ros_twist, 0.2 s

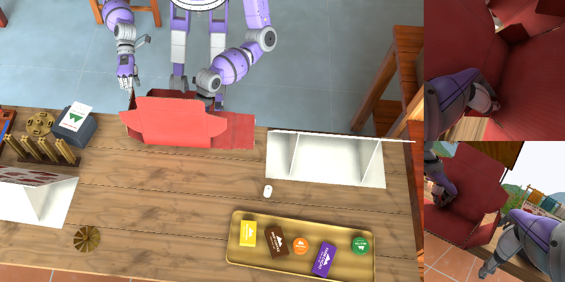R 421 -188 859, 45 16 -88, 89 0 46, 72, tips 16 -12 123, 15 107 123, 6 44 74, -10 40 66. L 564 68 811, 20 22 -95, -77 64 -1, 0, tips 15 -37 124, 17 -49 125, 7 -46 59, -10 -43 56. Base. Camera 1316 214 2142, -48 -6 -88, -10 100 -2

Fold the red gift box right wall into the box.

right_twist: {linear: {x: 0.000, y: 0.000, z: 0.000}, angular: {x: 0.00, y: 0.00, z: 0.00}}
right_gripper: {position: 0.072}
right_thumb: {thumb_x: 0.000, thumb_y: 0.000, thumb_z: 0.000}
right_index: {index_x: 0.000, index_y: 0.000, index_z: 0.000}
right_middle: {middle_x: 0.000, middle_y: 0.000, middle_z: 0.000}
right_ring: {ring_x: 0.000, ring_y: 0.000, ring_z: 0.000}
left_twist: {linear: {x: 0.000, y: 0.000, z: 0.000}, angular: {x: 0.00, y: 0.00, z: 0.00}}
left_gripper: {position: 0.000}
left_thumb: {thumb_x: 0.000, thumb_y: 0.000, thumb_z: 0.000}
left_index: {index_x: 0.000, index_y: 0.000, index_z: 0.000}
left_middle: {middle_x: 0.000, middle_y: 0.000, middle_z: 0.000}
left_ring: {ring_x: 0.000, ring_y: 0.000, ring_z: 0.000}
cmd_vel: {linear: {x: 0.000, y: 0.000}, angular: {z: 0.00}}
